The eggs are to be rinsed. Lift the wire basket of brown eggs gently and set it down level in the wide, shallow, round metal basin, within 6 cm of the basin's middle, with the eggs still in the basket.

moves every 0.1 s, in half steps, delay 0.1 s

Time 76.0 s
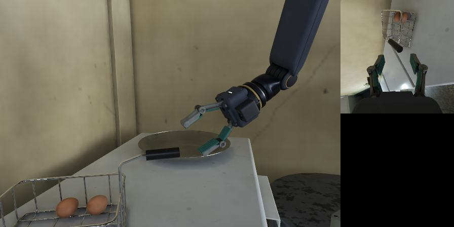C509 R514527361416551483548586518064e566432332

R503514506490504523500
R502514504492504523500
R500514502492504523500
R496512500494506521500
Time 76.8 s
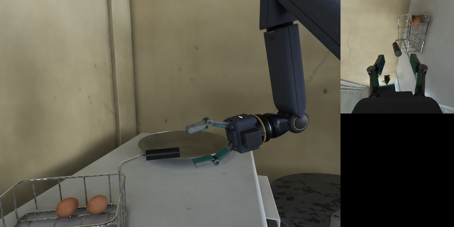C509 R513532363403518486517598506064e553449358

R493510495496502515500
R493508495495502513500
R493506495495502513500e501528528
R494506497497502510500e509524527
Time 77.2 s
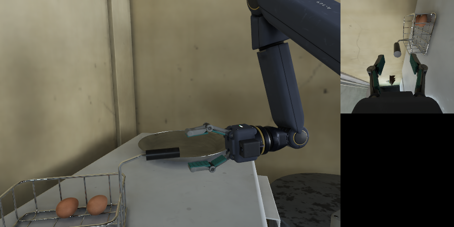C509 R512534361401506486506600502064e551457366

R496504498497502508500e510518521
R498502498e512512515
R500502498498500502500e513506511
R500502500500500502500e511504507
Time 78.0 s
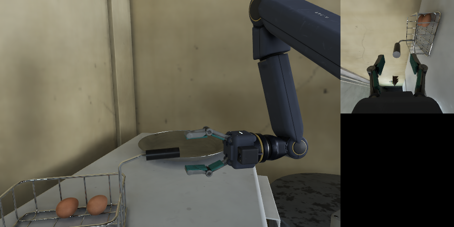C509 R511535361401500488500600500064e555461372

R486498498
R480498498500500500490
R474500497
R467500495500500498494
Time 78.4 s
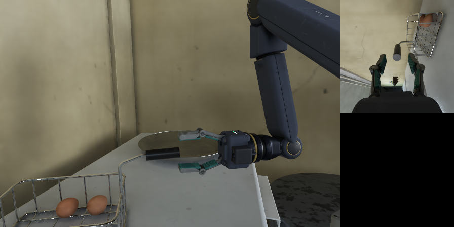C509 R507535361401500488500600500054e553461371

R467498495
R467498495500500500496
R470500497500500500500
R469500495500500500496
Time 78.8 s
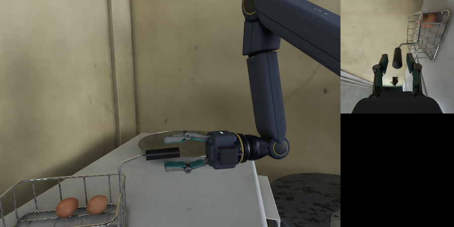C509 R499534360401500488500600500047e550460368

R473500495
R477500496500500498496
R484500500
R488500499
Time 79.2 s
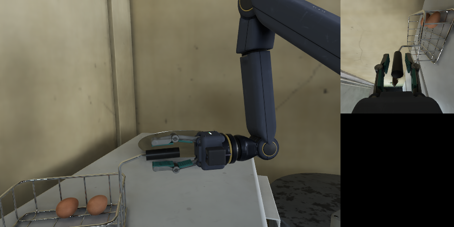C509 R494534359401501487501600500040e547459366

hold
hold
R500500500500500500492
hold
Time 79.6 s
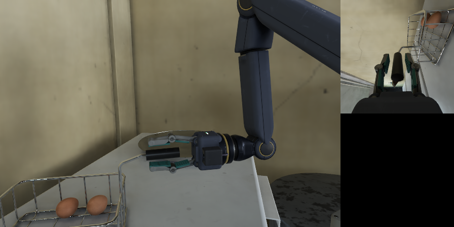C509 R493534359401501488501600500039e546459366

hold
hold
R500500500500500500493
hold
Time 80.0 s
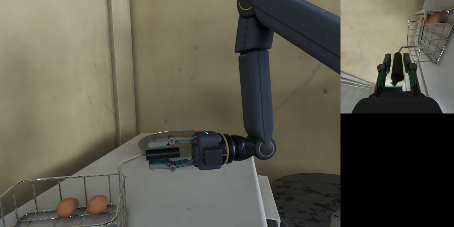C509 R493534359401501488501600500031e546459366

hold
hold
R500500500500500500493
hold
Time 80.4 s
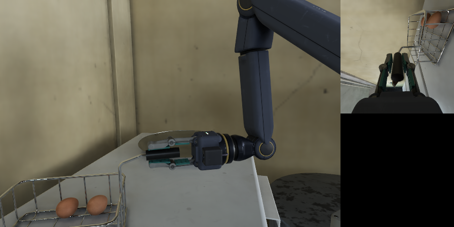C509 R493534359401501488501600500024e546459366

hold
hold
R500500500500500502490
R500500500500500502490
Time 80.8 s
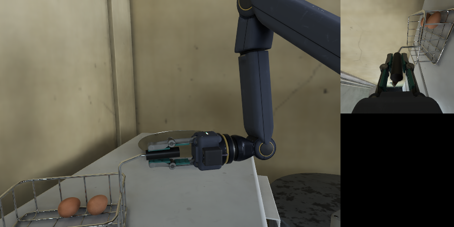C509 R493535359401501488501600500021e546459366

R500498500500500500490
hold
hold
hold
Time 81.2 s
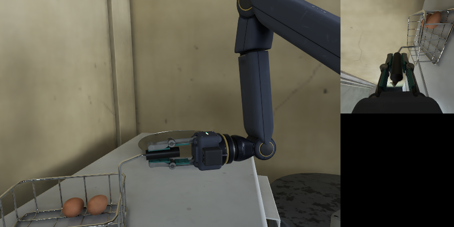C509 R493535359401501488501600500021e546459366

hold
R502496500
R502494500
R500490500500500502500
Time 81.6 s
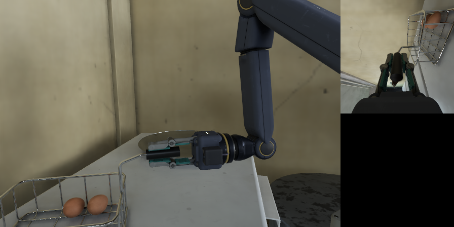C509 R493534359401502488502600500021e547459366

R500486500
R500482500
R500480500
R498480500
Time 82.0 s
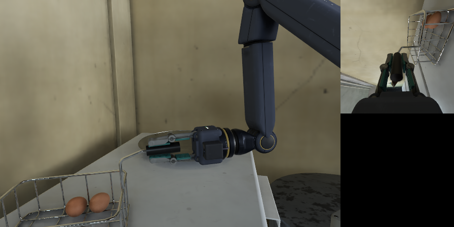C509 R493532359401504488504600500021e548455363

R498478500499500512500
R500476502
R502474502499500510500
R502474500499500510500
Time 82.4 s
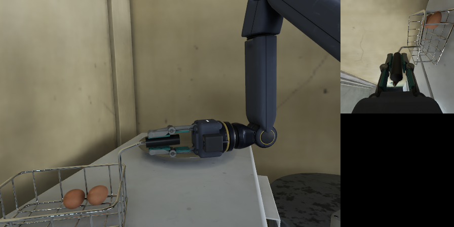C509 R493527359401502488502600500021e550453361

R500476500
R498478500
R498478500501500508500
R498478500
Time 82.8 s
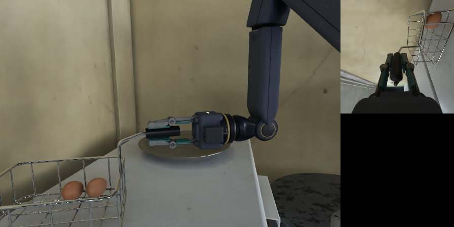C509 R493523359401500487500600500021e552449358

R498480500499500510500
R498482498
R500480500
R500482500
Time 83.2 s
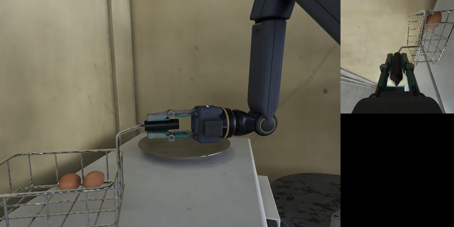C509 R493519359401499488499600499021e554446356

R500484500
R500486500
R498490502
R498494502
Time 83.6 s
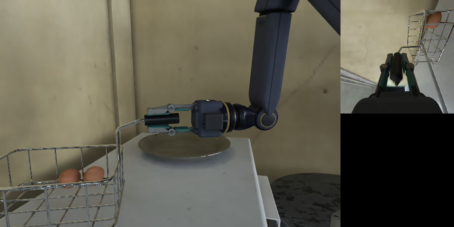C509 R493516359401499487499600499021e556444353

hold
hold
R502496500
R502496502
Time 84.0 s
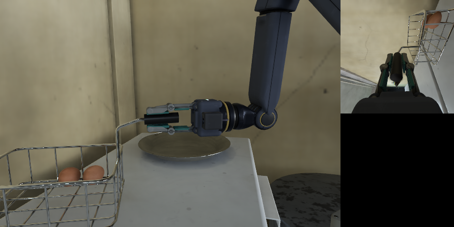C509 R493516359401499488499600500021e556444353

R505496506501502506500
R507496507
R509498511499502506500
R509498513499502508500
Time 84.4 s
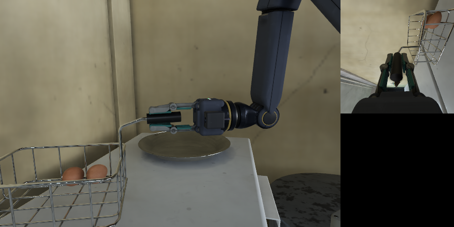C509 R494516360401499489499600500021e556443353

R512496519501504508500
R514496523501506506500
R519498526500506504500
R519496530501506506500
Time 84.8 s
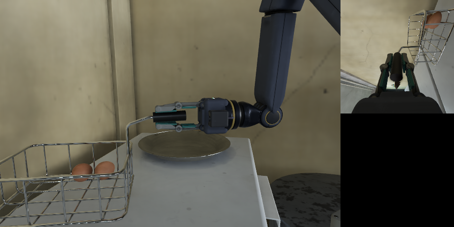C509 R497516365400499492499600500021e558444354

R522496534501506508500
R524496538499508508500
R528498539499510506500
R531498541501510506500
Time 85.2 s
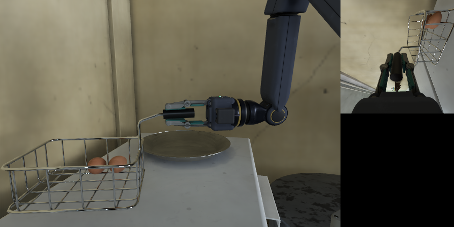C509 R503516373400499497499600499021e561444356

R533496547501510506500
R534494551501510506500
R536496554501512506500
R536498556501512508500
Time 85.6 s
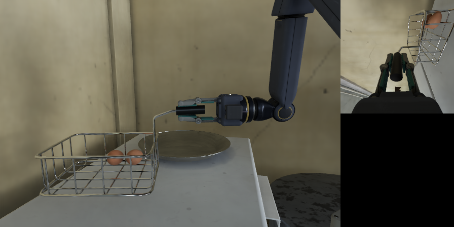C509 R510516383400500504500600499021e564444358

R538498558501512508500e508508515
R539496562501514506500
R537498564501514506500
R539496564503514508500
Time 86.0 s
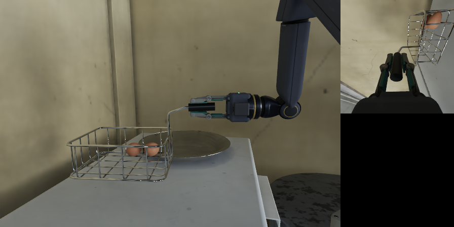C509 R519516397401500513500600499021e567446361

R541496562503514506500
R541498562501514506500
R537498562501512506500
R535496563503512506500
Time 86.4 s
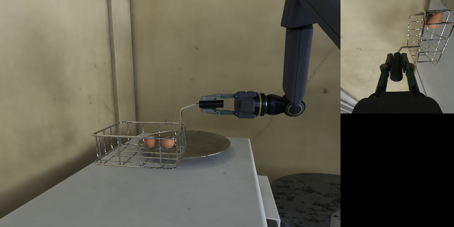C509 R528516411403500523500600499021e571449365

R535496565503514506500
R535498565503516508500
R535500561503514508500
R534498559501512506500
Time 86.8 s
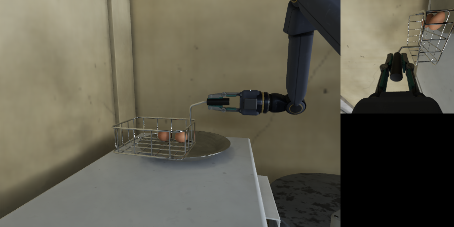C509 R536516425406499533499600499021e574452369

R534498559500512504500
R532498559503512506500
R530496557505512506500
R526494554505512506500
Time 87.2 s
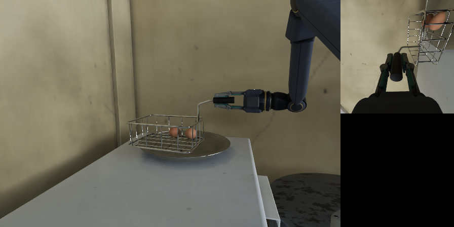C509 R543516438409500540499600498021e577456373

R525496548503510506500e501516514
R523498544503510508500
R520500540503508508500
R522500538503508506500
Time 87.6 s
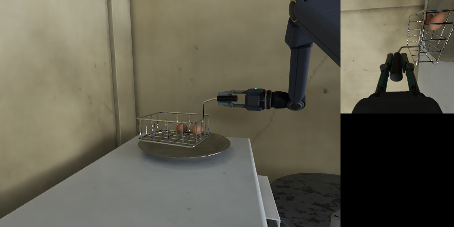C509 R549516449412499548499600499021e578460376

R520504534502508504500
R518506532505508506500
R513508529505506506500
R512508523503504506500
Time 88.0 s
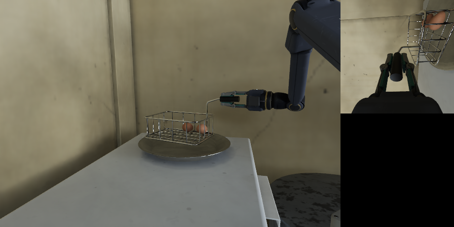C509 R553518456415500552499600499021e580463379

R510510519503504506500
R508510515
R507508513504502504500
R505506510502502504500
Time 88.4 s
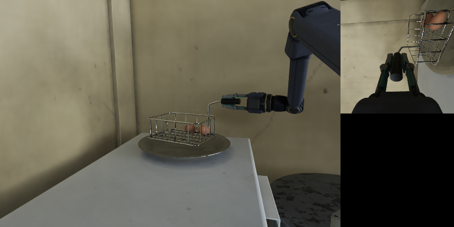C509 R555520460416500554499600499021e581467381

R503504506505502506500
R498502502
hold
R500498500504500504500
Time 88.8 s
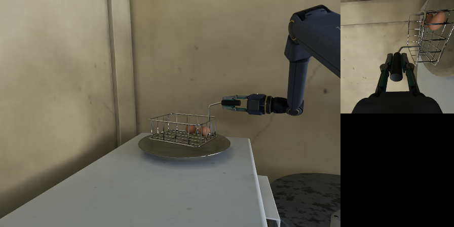C509 R556522462417500555499600499021e582468382

R500496500506500503500
hold
hold
R500500500
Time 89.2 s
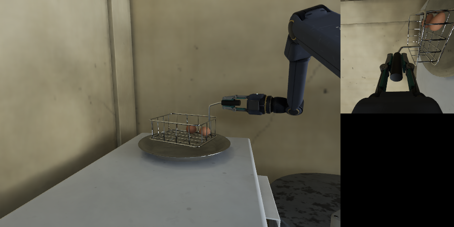C509 R556521462417500555500600500021e581468382

R500502500
R500504500
R500506500
R500508500
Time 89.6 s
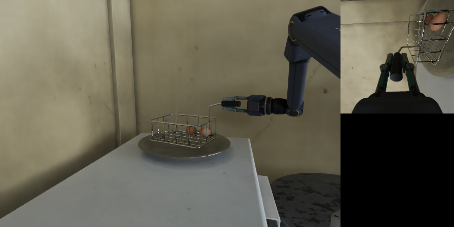C509 R556523462417500555500600500021e581469383

R500508500
R500510500
R500512498
R500512498
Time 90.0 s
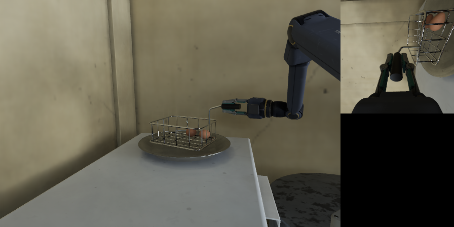C509 R556525462417500555500600500021e582471384

R500512500
R500510500
R500510500
R500510500
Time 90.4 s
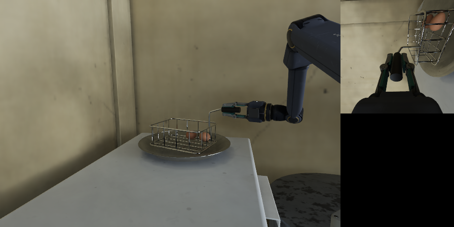C509 R556528461417500555500600500021e582473385

R500508500
R502506498
R502506498
R500508498
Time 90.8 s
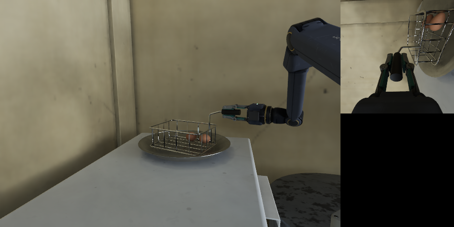C509 R556531461417499556499600500021e582474386

R500506498
R500506498
hold
R498504498
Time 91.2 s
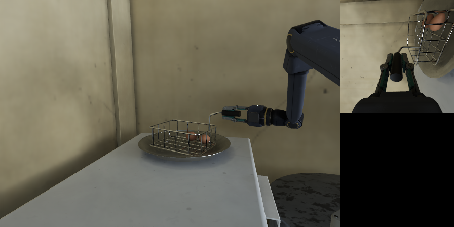C509 R556532461417498556498600501021e583475386

R500504498
R500504498
hold
hold
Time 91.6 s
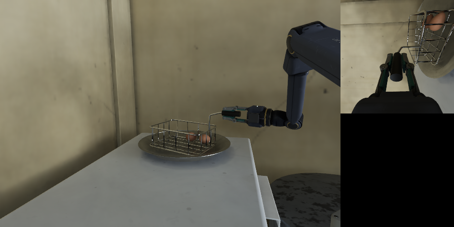C509 R556532461417497556498600501021e583476386

R500502498500498500508
hold
R500504498498498496514
hold
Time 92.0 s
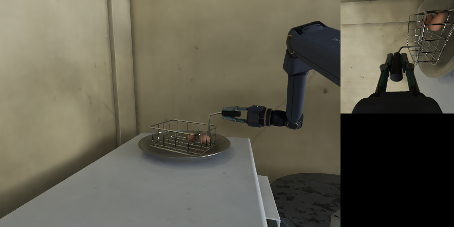C509 R556532462417498556498600501021e583476386

R502504498498498498505
hold
hold
hold
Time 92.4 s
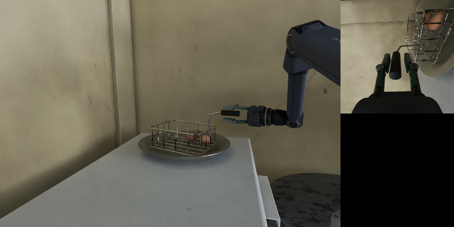C509 R556532461416500555500600500034e583475386

R500502502500500500513
hold
R500500500
hold
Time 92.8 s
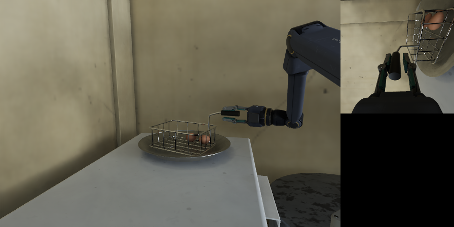C509 R556532461416500555500600500030e583476386

hold
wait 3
R500500500500500500525
hold
hold
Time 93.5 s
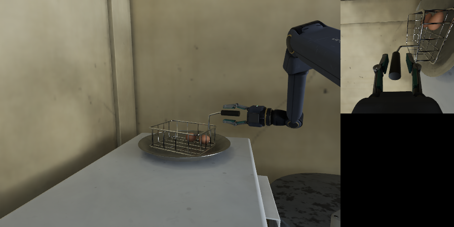C509 R556532461416500555500600500045e583476386

hold
hold
hold
hold
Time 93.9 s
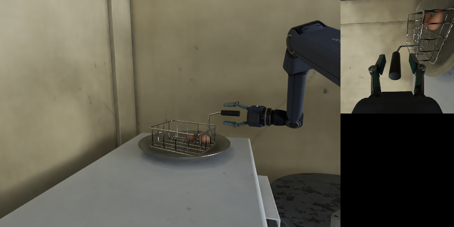C509 R556532461416500555500600500064e583476386

hold
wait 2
R504500498500500500509
R508500495500500500518
R513498493
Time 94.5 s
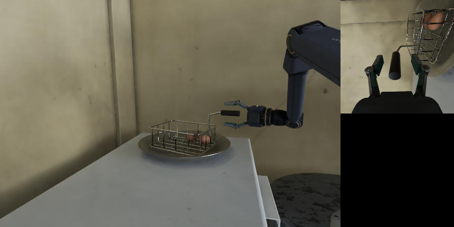C509 R556532461416500555500600500070e583476386

R517498488500500500525
R523500486
R526502483
R530500479e508498499
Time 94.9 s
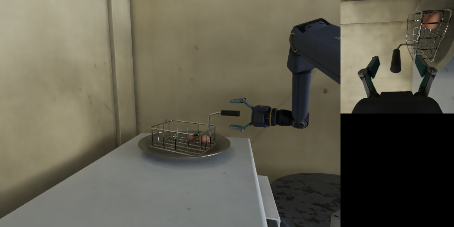C509 R560532459416500555500600500091e585475386

R536500476
R538500476
R538498476
R540494476
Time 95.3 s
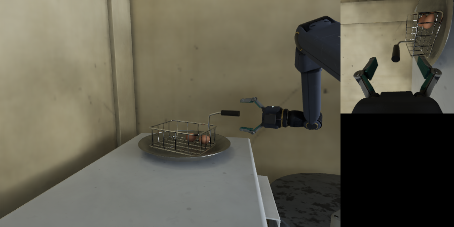C509 R568532453416500555500600500096e588474385

R541492473
R542488475
R540482478
R538478478
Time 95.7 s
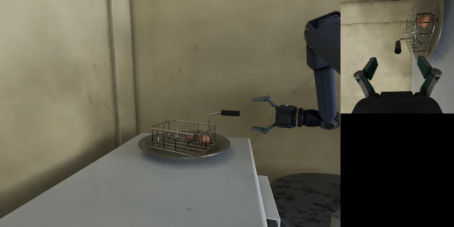C509 R577530448417500555500600500096e592472383

R534476476e530478481
R530476479e528476479
R528476481e518480482
R522476484e518480482
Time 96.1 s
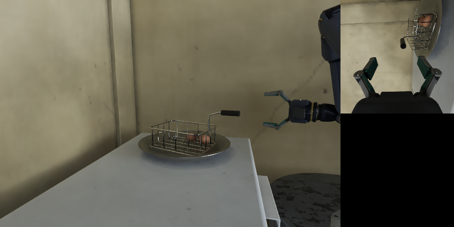C509 R584525443417500555500600500096e598467380

R519478486e524480479
R511482491e516486484
R508490495
R504494498
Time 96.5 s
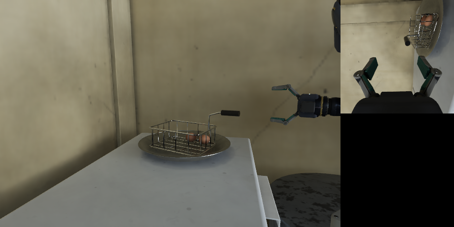C509 R589521440416500555500600500096e602463376

hold
hold
hold
hold
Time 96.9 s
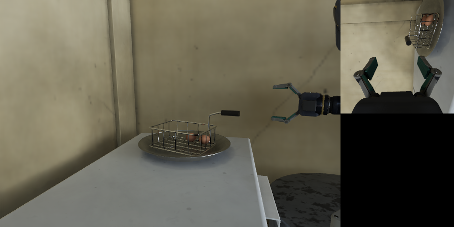C509 R589520439416500555500600500096e602462375

hold
hold
hold
hold
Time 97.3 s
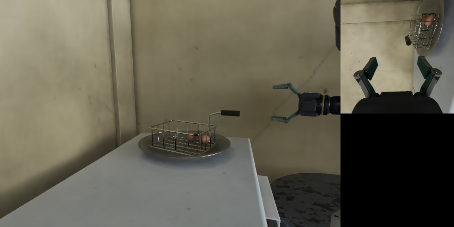C509 R589520439416500555500600500096e602462375

hold
hold
hold
hold
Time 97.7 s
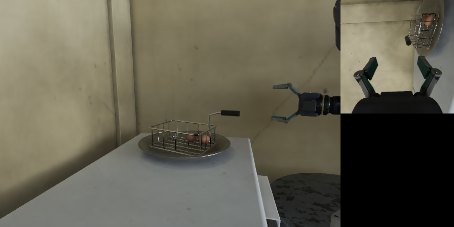C509 R589520439416500555500600500096e602462375

done
